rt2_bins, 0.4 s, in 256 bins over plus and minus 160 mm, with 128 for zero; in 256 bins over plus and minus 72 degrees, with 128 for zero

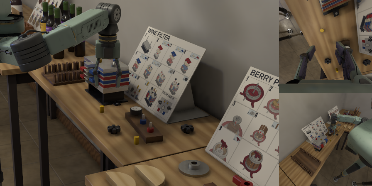R 586 -23 139, -1 1 -100, 99 11 0, 62. Base. Camera 664 -1549 655, 2 94 -34, 100 -1 3

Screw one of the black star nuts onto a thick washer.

0 144 55 97 128 128 198 123 128 128 128
